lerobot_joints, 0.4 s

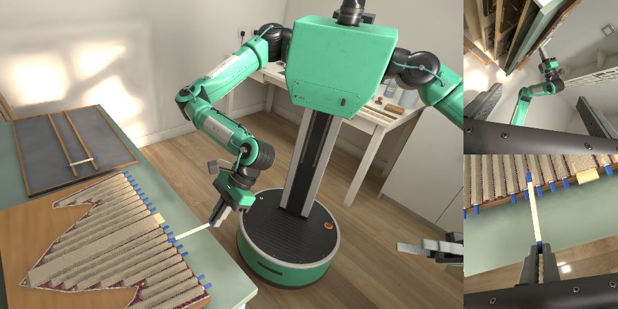R joints 64 22 -73 87 36 -95 89, 701 -116 78, 43 -25 -87, -51 -86 0, 7. L joints 24 65 -40 89 -21 60 -158, 566 337 127, 26 -96 -8, 57 8 82, 110. Torso joints 655. Base. Camera 1128 102 628, -75 -33 -57, -46 89 8
{"right_j1.pos": 64.2, "right_j2.pos": 21.5, "right_j3.pos": -73.0, "right_j4.pos": 87.3, "right_j5.pos": 35.7, "right_j6.pos": -95.3, "right_j7.pos": 88.8, "right_grip.pos": 6, "left_j1.pos": 24.0, "left_j2.pos": 65.3, "left_j3.pos": -39.7, "left_j4.pos": 88.5, "left_j5.pos": -20.7, "left_j6.pos": 60.3, "left_j7.pos": -158.0, "left_grip.pos": 100, "t1.pos": 655.2, "forward.pos": 0.0, "left.pos": 0.0, "turn_left.pos": 0.0}

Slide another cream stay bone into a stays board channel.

{"right_j1.pos": 66.0, "right_j2.pos": 9.2, "right_j3.pos": -74.2, "right_j4.pos": 75.4, "right_j5.pos": 33.7, "right_j6.pos": -95.2, "right_j7.pos": 90.5, "right_grip.pos": 0, "left_j1.pos": 24.0, "left_j2.pos": 65.3, "left_j3.pos": -39.7, "left_j4.pos": 88.7, "left_j5.pos": -20.8, "left_j6.pos": 60.2, "left_j7.pos": -158.0, "left_grip.pos": 100, "t1.pos": 655.0, "forward.pos": 0.0, "left.pos": -0.1, "turn_left.pos": 0.0}
